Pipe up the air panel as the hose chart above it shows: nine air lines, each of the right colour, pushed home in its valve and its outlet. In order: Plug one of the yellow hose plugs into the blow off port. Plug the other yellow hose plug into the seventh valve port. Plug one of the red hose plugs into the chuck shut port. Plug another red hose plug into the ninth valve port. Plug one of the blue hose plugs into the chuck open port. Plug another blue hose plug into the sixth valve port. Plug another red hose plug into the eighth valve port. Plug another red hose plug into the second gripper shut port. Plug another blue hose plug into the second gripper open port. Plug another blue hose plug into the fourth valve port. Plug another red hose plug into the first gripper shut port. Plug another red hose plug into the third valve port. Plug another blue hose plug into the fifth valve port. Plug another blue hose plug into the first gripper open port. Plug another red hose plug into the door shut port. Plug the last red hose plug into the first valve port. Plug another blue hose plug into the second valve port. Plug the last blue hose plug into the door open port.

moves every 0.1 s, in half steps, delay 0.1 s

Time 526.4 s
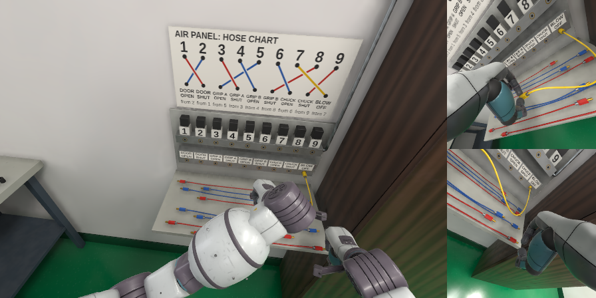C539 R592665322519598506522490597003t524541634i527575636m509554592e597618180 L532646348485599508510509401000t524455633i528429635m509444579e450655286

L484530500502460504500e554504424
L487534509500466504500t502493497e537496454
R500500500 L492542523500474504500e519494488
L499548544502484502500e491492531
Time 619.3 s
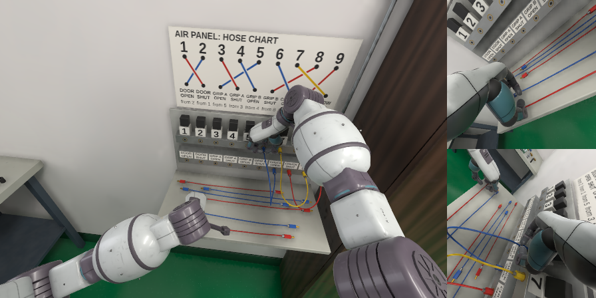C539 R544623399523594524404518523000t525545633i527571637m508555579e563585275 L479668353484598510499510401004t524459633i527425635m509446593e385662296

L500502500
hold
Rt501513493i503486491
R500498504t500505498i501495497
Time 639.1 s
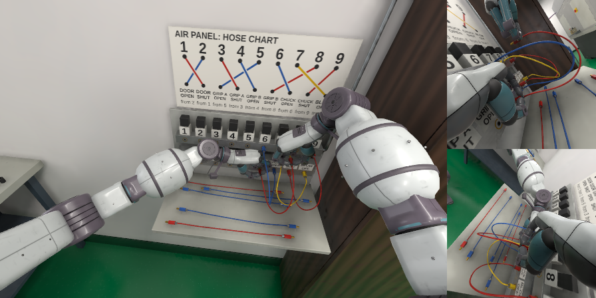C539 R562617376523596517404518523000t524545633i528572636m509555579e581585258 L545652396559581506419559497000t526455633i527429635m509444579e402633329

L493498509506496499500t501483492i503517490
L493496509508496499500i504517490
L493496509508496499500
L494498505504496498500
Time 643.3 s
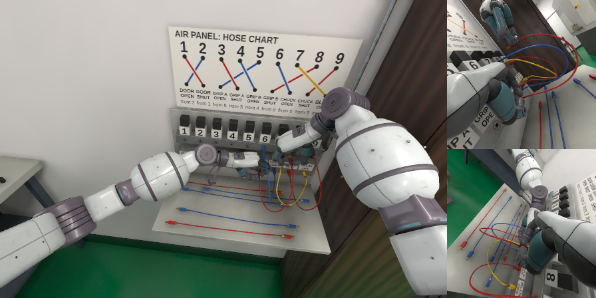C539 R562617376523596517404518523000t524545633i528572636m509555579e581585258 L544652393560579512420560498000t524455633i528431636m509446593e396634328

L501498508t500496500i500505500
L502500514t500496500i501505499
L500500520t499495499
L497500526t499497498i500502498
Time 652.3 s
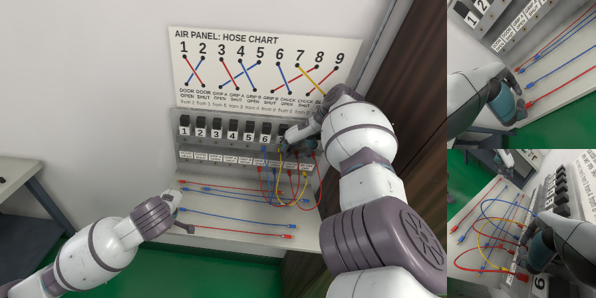C539 R574625394522597509405519523000t525545633i527571636m509556579e555571283 L459668355485598511492510401003t524458633i526425636m509446592e368665284

R499492508520496498500m500501499
R499490508522496500500
R497494506516496500500
hold
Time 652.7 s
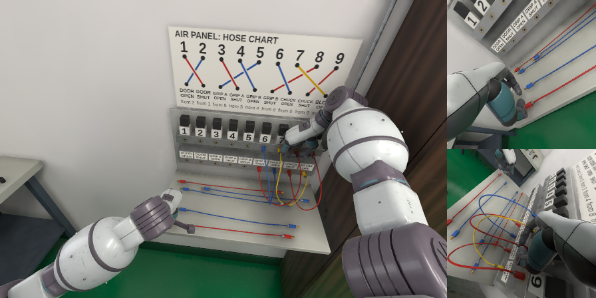C539 R575624396523595521404519523000t526545633i531571636m509556578e564577276 L459668355485598512492510401003t524458633i526425636m509446592e368665284

hold
hold
R494496505502500500500
R496496502t500508496i499492496
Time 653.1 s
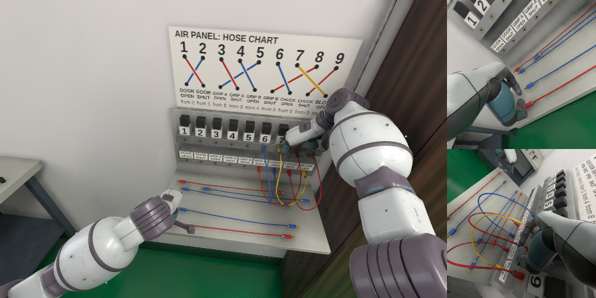C539 R575624396523594524404518523000t526545633i531570636m509556578e566579274 L459668355485598511492510401003t524458633i526425636m509446592e368665284

R496496500t500499500i500499500
R496498500i500501500
R498500498t500499500
R499502490496500500500t500499500i500502500
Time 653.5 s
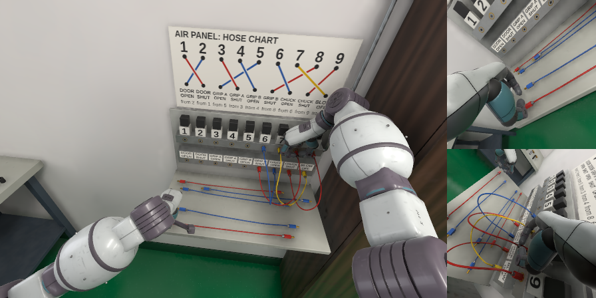C539 R574623396523594525404518523000t526543634i531571636m509556578e567579273 L459668356485598511492510401003t524458633i526425636m509446592e368665284

R500502480490502501500t500499500i500502500
R499502476488502501500t500496500i500504500e508492495
R498502478490502501500t500497500i499504500m500499504
R498500486494502501500t499499499i498503499m500499507
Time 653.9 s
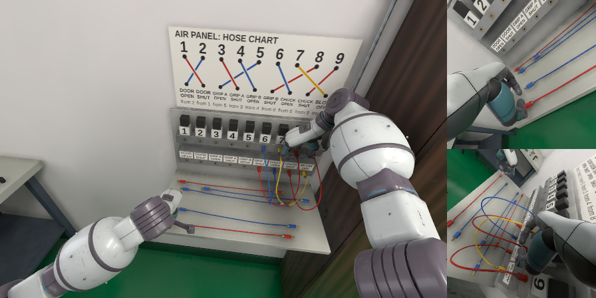C539 R574624392523595520404518523003t526542634i531573636m509556578e568579272 L459668356485598511492510401003t524458633i526425636m509446592e368665284

Ri497501499m500500507
Rt499501500m500500507
Ri498500500m500500507
Rt499502500i498498500m500499507 L500500500
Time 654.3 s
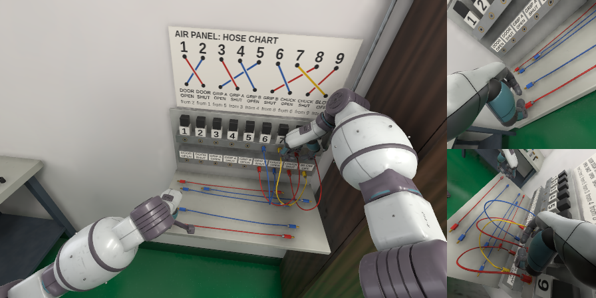C539 R574624390523596517405519523005t525541633i528576635m509556586e569579272 L459668356485598511492510401003t524458633i526425636m509446592e368665284

R500500500t499505500i499495500
R500500502
R500500502498498502500t500504500i501495500
Rt500503500i500495500
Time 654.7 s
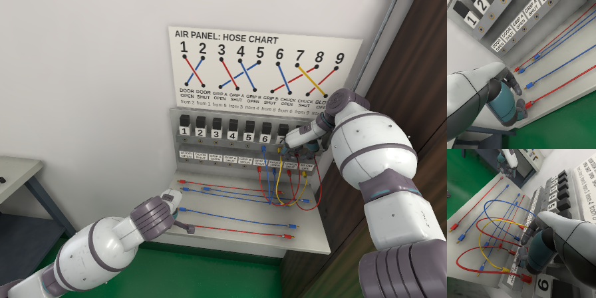C539 R574624391523596517405519523000t524545633i527572635m509554593e569579272 L459668355485598511492510401003t524458633i526425636m509446592e368665284

R498500502t500503500i500495500
Rt500503500i500495500
R501500506t500504500
R501498512t500499500i501495499
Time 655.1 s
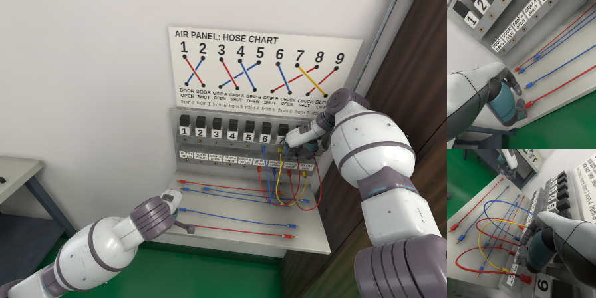C539 R574624391522596517404518522000t524547634i527567636m509554593e568578273 L459668356485598511492510401003t524458633i526425636m509446592e368665284

R500498516t500502499i500498499
R498498522t501505497i501496498m500500498
R499500524t501510495i501494496m500499496
R499500528t501511495i501492496
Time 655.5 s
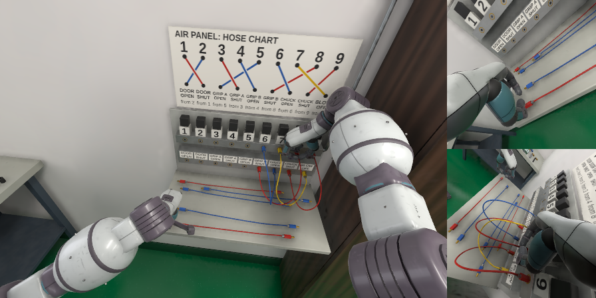C539 R574624392522596516404518522000t524546634i528565635m509555593e565577275 L459667355485598512492511401003t524458633i526425636m509446592e368665284

Rm500500496
R500500518m500500496
Rm500500496
hold
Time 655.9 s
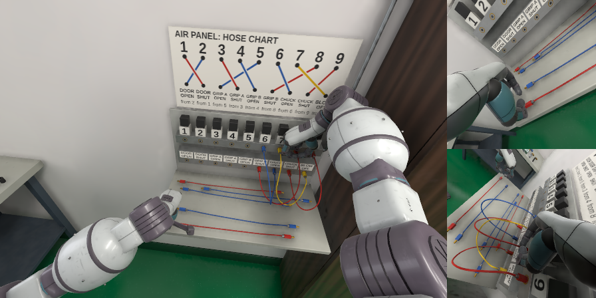C539 R574624393522596516404518522000t524546634i528564635m509554587e562576277 L459667355485598512492511401003t524458633i526425636m509446592e368665284

Rm500500497 Lt500502500i500498500
Rt501508496i501497497m500501500 Lt500506500i499495500
R502500516t500502498i500503499m500499504 Lt500506500i499494500
R501500510t500498499i499508500m500498506
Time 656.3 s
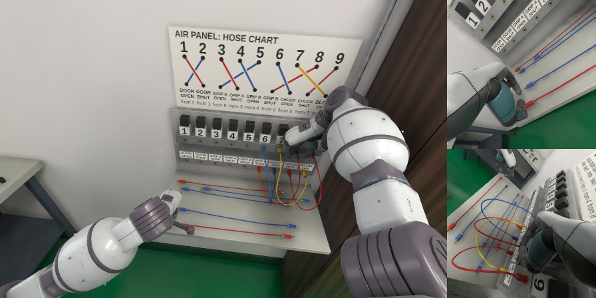C539 R574624393522596516404518522000t524546634i528564635m509554584e563576277 L459667355485598512492511401005t524460633i526423636m509446592e368665284

R499498506500502498500i498508501m500500507
R498492500t499497501i498509502m500501505
R496486496i498509503m500501502
R493476489m500501501
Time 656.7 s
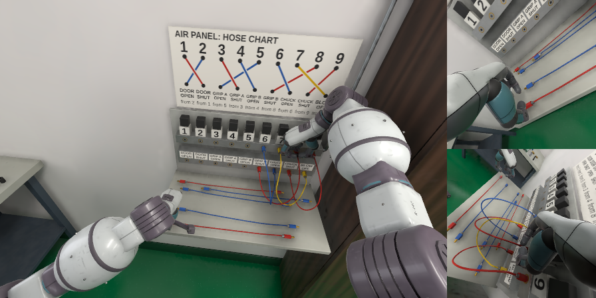C539 R574624393523596517405519523000t524545633i527570634m509554592e565577275 L459668356485598511492510401012t524464633i526419636m509446592e368665284

R489470477i500499500
R489468457
R485472435
R486486411e577532415
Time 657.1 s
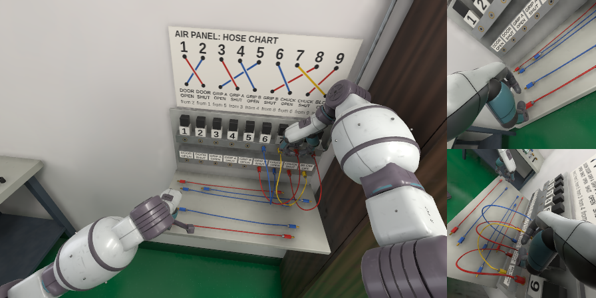C539 R571617389524596517405519523000t524544634i527574636m509554592e571578270 L459668356485598511492510401012t524464633i526419636m509446592e368665284

R484492395e580534403
R486500389e573536397
R486506393500502502500e562538401
R486520411506506501500e552538404
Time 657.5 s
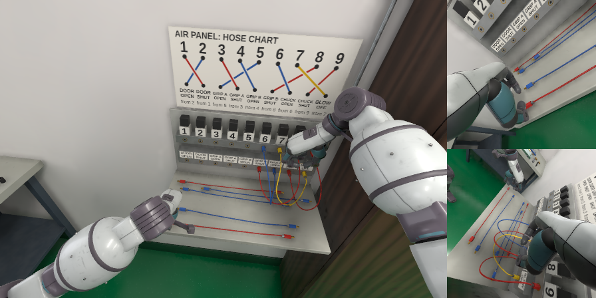C539 R569615369524595517405520523000t524544634i527573635m509554592e587585251 L459668355485598511492510401012t524464633i526419636m509446592e368665284

R485534435514510500500
R482554462522514498500
R482566480530518495500
R481572490534520494500
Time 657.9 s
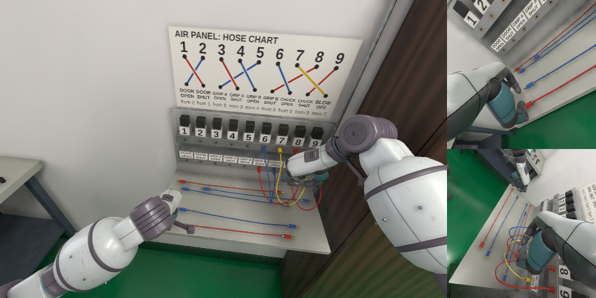C539 R566622355528593525407519532000t524544634i527573635m509554592e595593232 L459668355485598511492510401012t524464633i526419636m509446592e368665284

R479572492536520494500
R479572492536520494500
R479572492535520492500
R479572492535520492500
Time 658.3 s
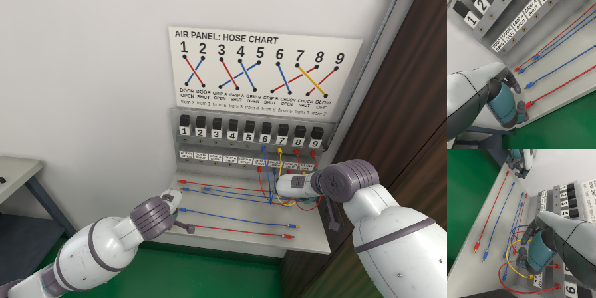C539 R562636354537584540414514549000t524544634i527573635m509554592e597606217 L459668356485598511492510401012t524464633i526419636m509446592e368665284

R479574492535522492500
R479574494535522492500
R477574496535520492500
R481570506531516493500
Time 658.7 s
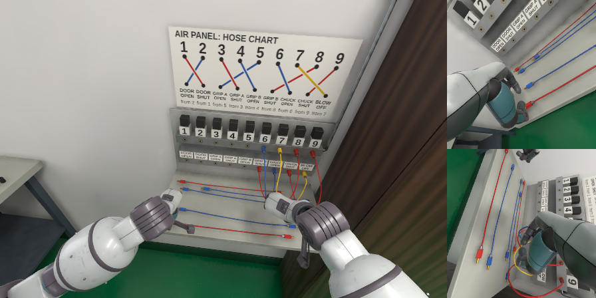C539 R559650353548571552424505565000t524544634i527573635m509554592e593620206 L459668356485598511492510401012t524464633i526419636m509446592e368665284

R486568520525514493500
R496560541517510494500
R502556552510506495500
R505542548
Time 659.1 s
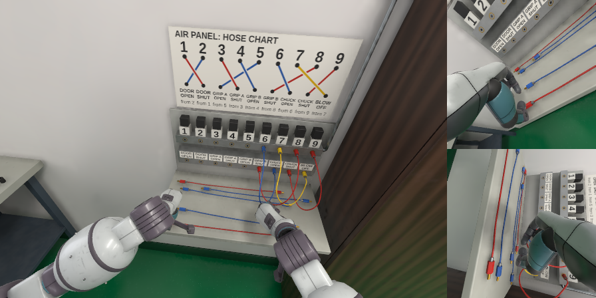C539 R556663357556559558431496572000t524544634i527573635m509554592e582637202 L459668355485598511492510401012t524464633i526419636m509446592e368665284

R504530534
R502512518502500500500
R501504506
hold
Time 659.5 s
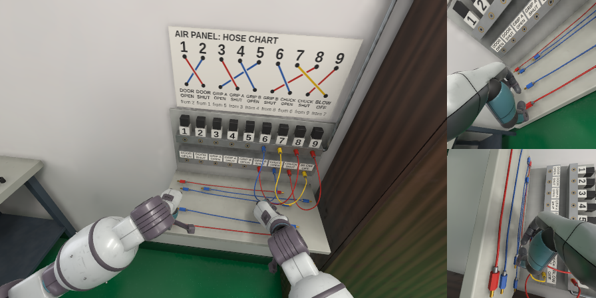C539 R557669365558558558431496573000t524544634i527573635m509554593e578640208 L459668356485598511492510401012t524464633i526419636m509446592e368665284

hold
hold
hold
hold
L500502502
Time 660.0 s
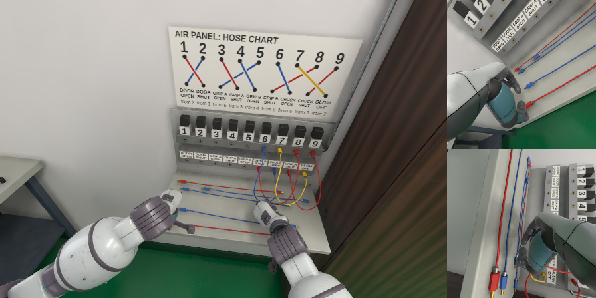C539 R557669365558557558431495573000t524544634i527573635m509554593e578641207 L459668356485598511492510401012t524464633i526419636m509446592e368665284

hold
hold
hold
R502504522t500504500i500496500
R505510544t501505500i501495500
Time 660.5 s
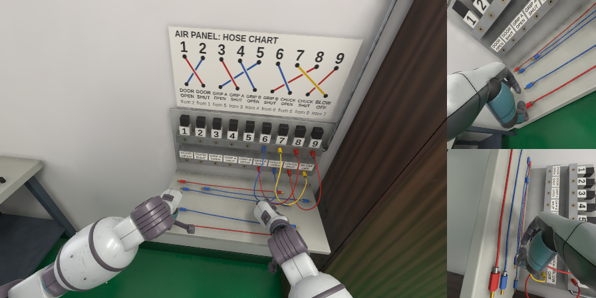C539 R557669365558557558431495573000t524544634i527573635m509554593e578641207 L459668356485598511492510401012t524464633i526419636m509446592e368665284

R505514564i501495500 L500500500
R506518572t500505500i500495500
R506514572i501495500
R507512560t500504499i501495499
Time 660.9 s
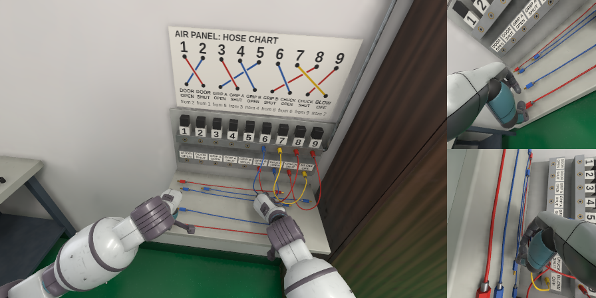C539 R559672377558557558431495573000t524549634i528567636m509554593e574640218 L459668356485598511492510401012t524464633i526419636m509446592e368665284

R505512546t500505499i501495498
R503514530t500506499
R500514498
R497508470t501502498i501497498
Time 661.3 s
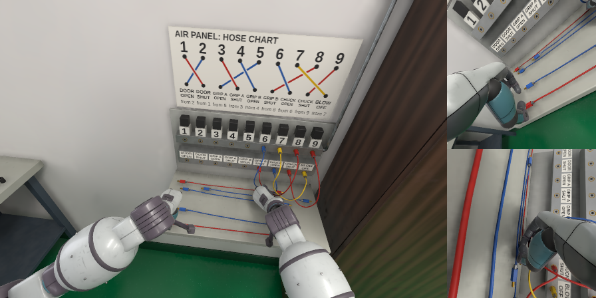C539 R560675387558558558432495573000t524550635i528566636m509554593e571639227 L459668356485598511492510401012t524464633i526419636m509446592e368665284

R495508450t501505496i501494496m500500498
R494506442t502508495i502491495m500499496
R495504440t502510495i502490494
R496500446t502509495m500500496
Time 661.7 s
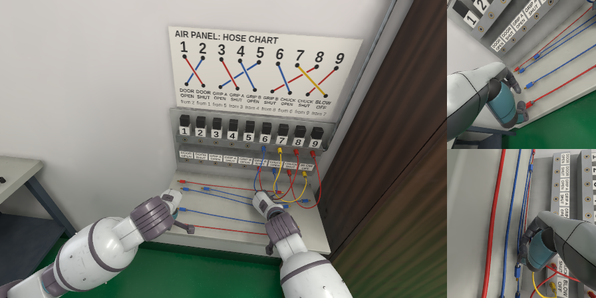C539 R559675379557557559431495572000t524551634i528566636m509554591e573641219 L459668356485598511492510401012t524464633i526419636m509446592e368665284

R498482464m500500496
R502464482498502500500m500500496e519484490
R507460489499510508500m500500496e510490497
R508474483498520518500m500500496
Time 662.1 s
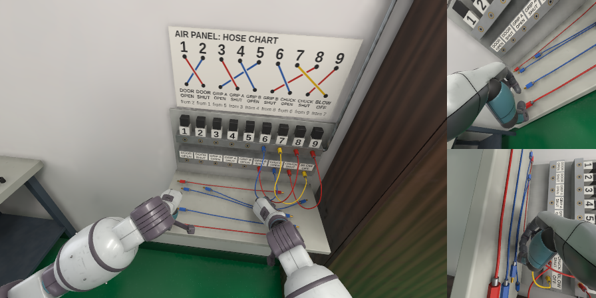C539 R558672371558558558432495573000t524551633i529566636m509554586e576641213 L459668356485598511492510401012t524464633i526419636m509446592e368665284

R511490475494526523500m500500496
R513490472495530525500m500500496
R515494472495530525500m500501497
R515498472495532527500
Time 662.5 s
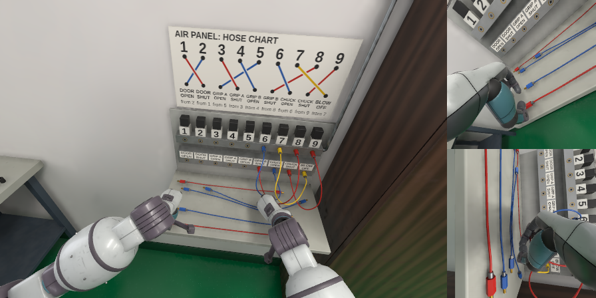C539 R560668366557567547446488583000t524551633i529566636m509554581e573644211 L459668356485598511492510401012t524464633i526419636m509446592e368665284

R517496472495532527500m500502499
R515496472495530527500m500501499
R515496470495530525500
R517498470495532525500
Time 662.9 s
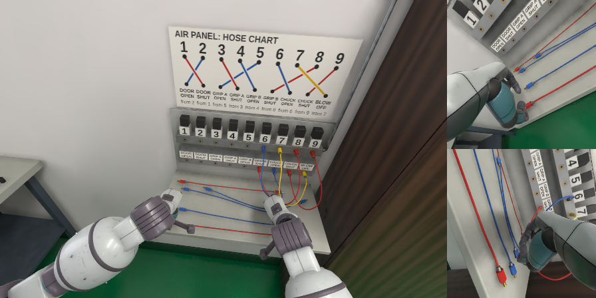C539 R563668360551580533468482593000t524551633i529566636m509556579e569649209 L459668356485598511492510401012t524464633i526419636m509446592e368665284

R517498472495532525500
R515496472495530525500
R515498472495530527500
R517500470493530527500
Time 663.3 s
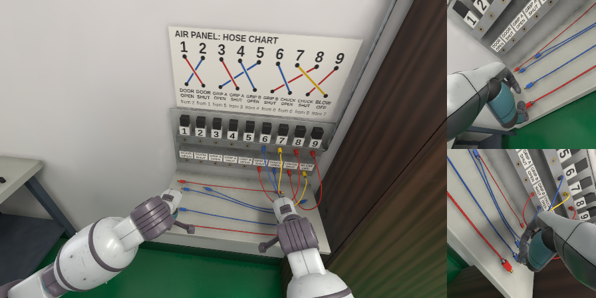C539 R566667353541589520492482598000t524551633i529566636m509556578e565652208 L459668356485598511492510401012t524464633i526419636m509446592e368665284

R519498472493530525500
R517498472495530525500
R515498474494526521500
R512498481496520517500
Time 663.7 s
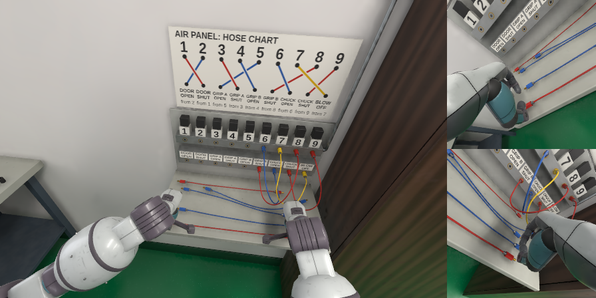C539 R569668346526596509516486598000t524551633i529566636m509556578e562655208 L459668356485598511492510401012t524464633i526419636m509446592e368665284

R507498489497512508500
Rt501504498i500496498m500501498
Rt500501499i499498499m500500501
R500498502500500500500i499499499m500499505
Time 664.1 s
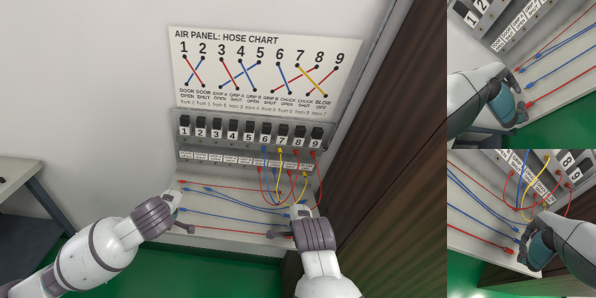C539 R570668343519598505527490596000t524551634i529566636m509556578e560656208 L459668356485598511492510401012t524464633i526419636m509446592e368665284

Ri500499499m500498507
R500500500m500499506
R500502502t500501499 L501500506
R501502510t500495499i499505499m500500504 L502502518e497494512
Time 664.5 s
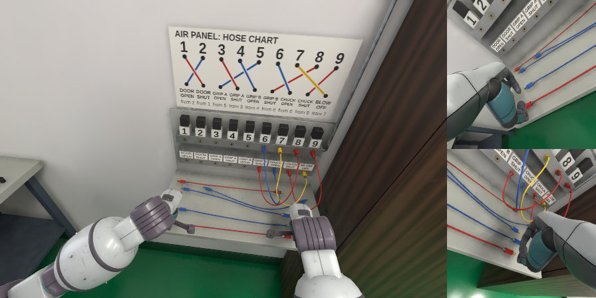C539 R570667343519598505527490596000t524550634i528567636m509555584e560656208 L459668356485598511492510401012t524464633i526419636m509446592e368665284

R503504524t500487500i499513500m500500506 L504502536
R502506540t500484502i498516500m500500507 L507506562
R505510550t500488500 L509506582
R508510553i499505500 L510506591
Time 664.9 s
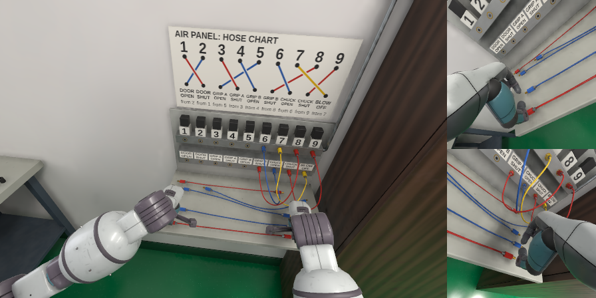C539 R571668348519598505527490596006t524540634i527578636m509554590e560655212 L460669363485598511492510401012t524464633i526419636m509446592e369664288

R505508550 L510506593
R504506536i500499500 L510506589e518480540
R500502522t501500500 L509504580
Rt501501501i500499500 L506504558
